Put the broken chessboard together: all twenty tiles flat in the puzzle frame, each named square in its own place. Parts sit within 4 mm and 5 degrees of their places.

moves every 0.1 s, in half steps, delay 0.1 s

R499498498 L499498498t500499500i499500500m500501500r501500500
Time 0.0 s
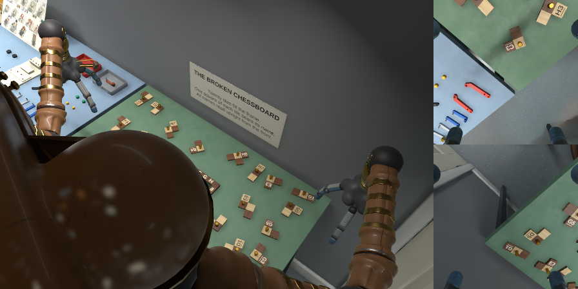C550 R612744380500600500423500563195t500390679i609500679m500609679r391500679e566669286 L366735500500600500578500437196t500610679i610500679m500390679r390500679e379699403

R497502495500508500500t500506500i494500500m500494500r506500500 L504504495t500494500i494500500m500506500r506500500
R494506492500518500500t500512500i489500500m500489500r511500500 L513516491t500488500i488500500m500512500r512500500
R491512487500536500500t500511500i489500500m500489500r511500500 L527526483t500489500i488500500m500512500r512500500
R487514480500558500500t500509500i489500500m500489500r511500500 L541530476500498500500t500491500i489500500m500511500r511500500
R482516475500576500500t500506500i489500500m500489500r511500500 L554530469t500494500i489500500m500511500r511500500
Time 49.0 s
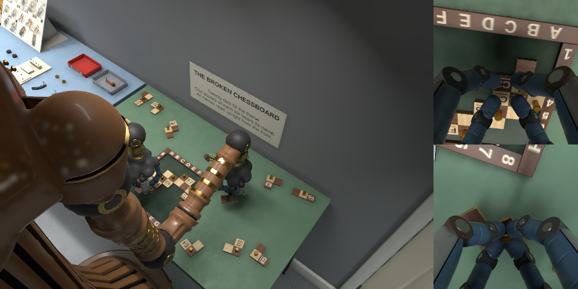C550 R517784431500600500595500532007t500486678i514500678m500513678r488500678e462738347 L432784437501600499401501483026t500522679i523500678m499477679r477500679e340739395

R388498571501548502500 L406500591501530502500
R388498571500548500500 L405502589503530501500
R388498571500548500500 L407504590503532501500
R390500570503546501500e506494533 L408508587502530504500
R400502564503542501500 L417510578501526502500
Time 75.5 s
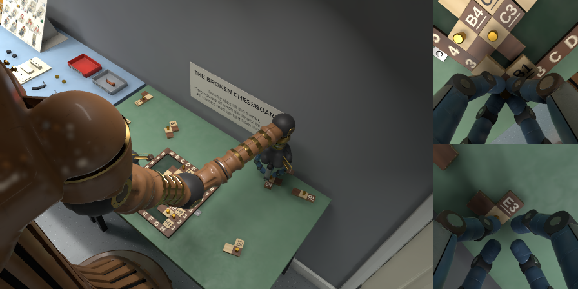C550 R564788451498600500407498538026t500477679i523500678m500523679r477500679e484720386 L419786434500600500575500434007t500513679i514500678m500487679r487500678e330735381

R503502501 L497504495
hold
hold
R497498499
hold
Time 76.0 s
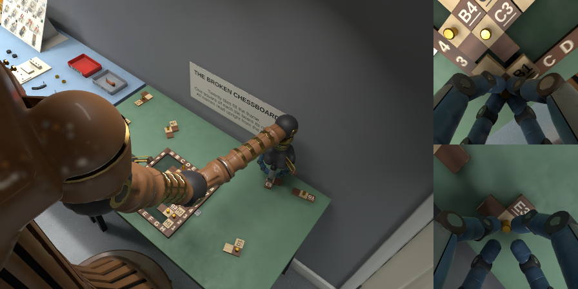C550 R565789451500600500407500538026t500477679i523500678m500523679r477500679e484720385 L418787432500600500577500437007t500514679i514501678m500487679r487501678e330734381

R496498500
L498500501
hold
R498498501
hold
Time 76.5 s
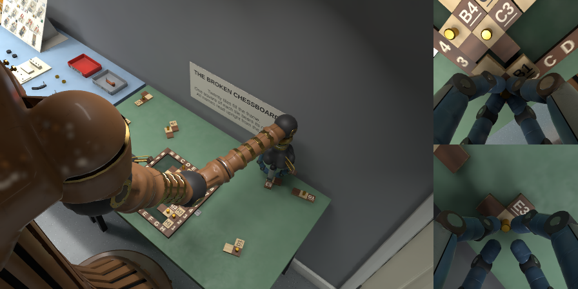C550 R565789452500600500407500538026t500477679i523500678m500523679r477500679e484720386 L418787433500600500577500437007t500514679i514501678m500487679r487501678e330734381

hold
R497510499500498500500t500505500i496500500m500496500r504500500 L497512499
R497524499 L497524499t501488493m503516491r516500490
R497528499499498498500t500505500i496500500m500495500r505500500 L497524499
R497522499t500505500i495500500m500495500r505500500 L499518498
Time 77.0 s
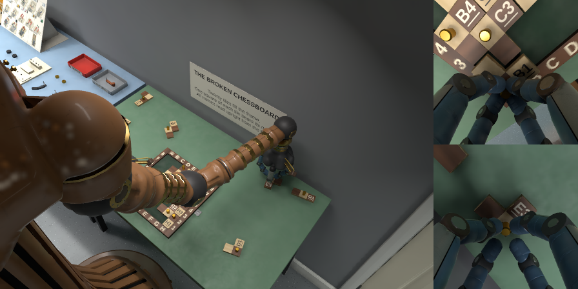C550 R565793452500600500407500536018t500482679i520500679m500520679r480500679e484720385 L418791433500600500577500437007t500514679i514501678m500487679r487501678e329734380

R497514499t500505500m500495500r505500500 L496514497
R499506498t500505500i495500500m500495500r505500500 L497512499
R499500498t500501500i495500500m500495500r505500500 L497510499
R499500498i497500500m500500499r505500500 L497508499
Rt500504498i496501498m500494497r504500498 L497504499
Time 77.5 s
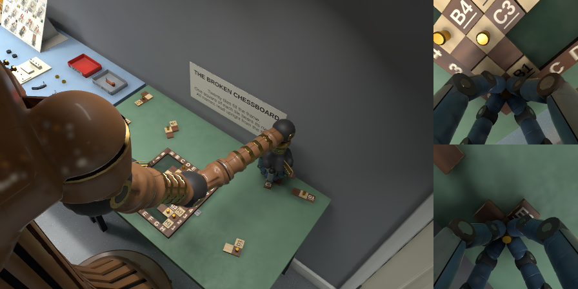C550 R565795452500600500407500536011t500485679i515499680m500516680r485500680e484720385 L418794433500600500577500437007t500514679i514501678m500487679r487501678e329734380

Rt500509495i489501493m500488493r511500493
Rt500513493i483501489m500481490r516500489
Rt500513493i482500489m501481489r517500489
R497496499t500512493 Lt501491495i486500492m502511494r512500493
R497486499i483500490 Lt500497498i495500497m501504498r504500497
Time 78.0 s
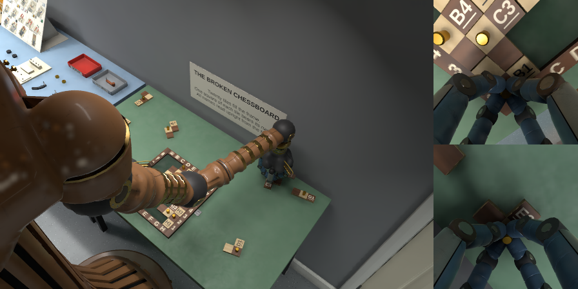C550 R565796452500600500407500536007t500488678i514500678m500515679r487500678e484720385 L418794433500600500577500437007t500514679i514501678m500487679r487501678e329734380

R495474498500502500500 L497498499t500501500i501500500m500499500r499500500
R484462495500512500500e485502506 Lt500501500i501500500r499500500
R468458492500524500500 L499498498t500502500i502500500m500498500r498500500
R444462484500546500500 L499496498t500502500m500498500r498500500
R422470476500566500500 L497492499t500505499i505500499m500493499r494500499
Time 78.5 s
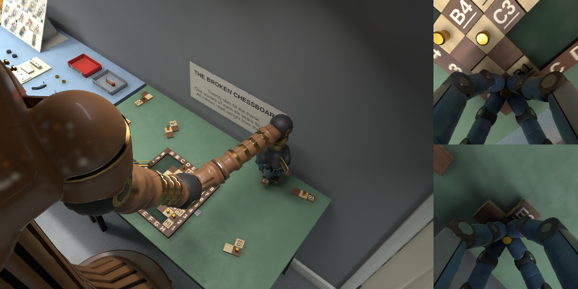C550 R558787450501600500416500554007t500488678i514500678m500515679r487500678e477723383 L418794433500600500577500437013t500517679i517501679m500485679r484501678e329734380

R408482472499576503500 L497484499t500506499i506499499m500492499r493500500
R405492471499580503500 L499476498t500505500i505499500m500493500r495499501
R408496472499578503500 L503472505m500496501
R411498473499576503500 L507474517m500499501
R413500473499574503500 L509476525500502500500
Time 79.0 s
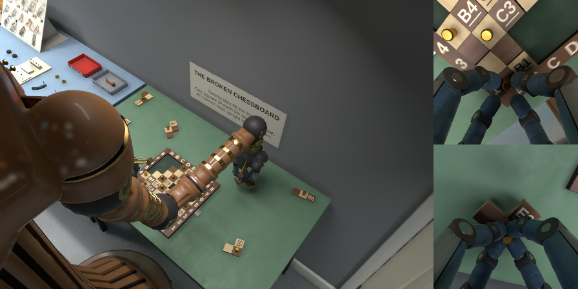C550 R533784443501600501474500596007t500488678i514500678m500515679r487500678e460733369 L419788434500600500577500437027t500523679i522500678m500477679r478500679e331735381

R415502472499572503500 L514480540500504500500
R416500474499570503500 L520484555500506500500
R419500475499570503500 L525486564500506500500
R420500477499568503500 L527492572500506500500
R421500474499566503500 L528496578500506500500
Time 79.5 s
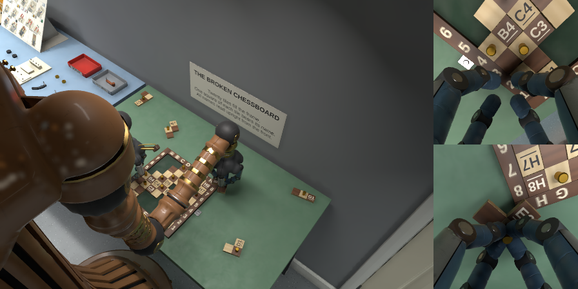C550 R511784436501600500540499592007t500488678i514500678m500515679r487500678e453738352 L425784450500600500574500433026t500523679i522500679m500477679r478500679e342738391

R421500474500566504500 L530498582500508500500
R422500476500566504500 L531498583500508500500r499500500
R422500476499566503500 L530498582500506500500
R419500475499566503500 L530498582502506499500
R421500474501568502500 L530498582502508499500
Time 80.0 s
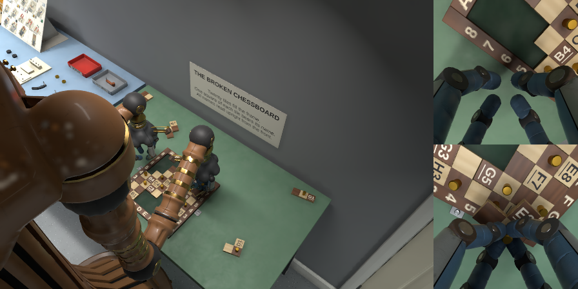C550 R489784430501600500586499551007t500488678i514500678m500515679r487500678e453740336 L434784473500600499569500428026t500523679i522500679m500477679r477500679e358740408

R421500474501568502500 L528498583502508499500
R421502474499566503500e495502464 L531498583502506499500
R419502475499568503500e481502469 L532500585502506499500
R416500474499572503500e475500470 L532504590502508499500
R412500474499572503500e473498471 L533506591502508499500
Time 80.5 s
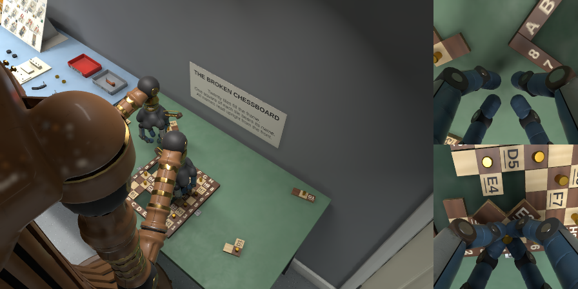C550 R467784424501600500599499487007t500488678i514500678m500515679r487500678e451740324 L443785497499600499564500423026t500523679i522500679m500477679r477500679e372738425

R413502473501572502500 L534506590502508499500
R421506474500566500500 L531508583502508499500
R440510480499550503500 L521512561504506498500
R461514487499532503500 L513514538
R483508493500516500500 L506508515
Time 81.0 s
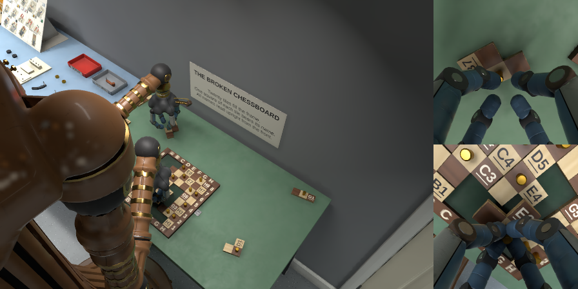C550 R449786419500600500579500438007t500488678i514499678m500515679r487500678e447740317 L450788517499600499559500419026t500523679i522500679m500477679r477500679e382732440

R495502496500504500500 L501500502
hold
hold
Rt500511494i482500489
hold
R502500499 L501498497
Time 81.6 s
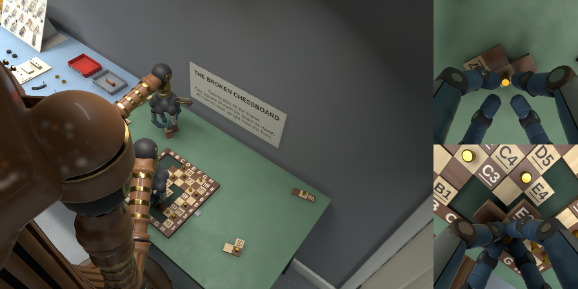C550 R448787418500600500577500437007t500488678i514499678m500515679r487500678e447740317 L450789517500600500559500419026t500523679i522500679m500477679r477500679e382732440

hold
hold
R501500497 L499500498t500499500m500501500r501500500
R498512496500502500500 L499512498t500495500i496500500m500505500r505500500
R496524497 L501524497500498500500t500495500
R499524498502502499500 L501526497t500495500i495500500m500506500r506500500
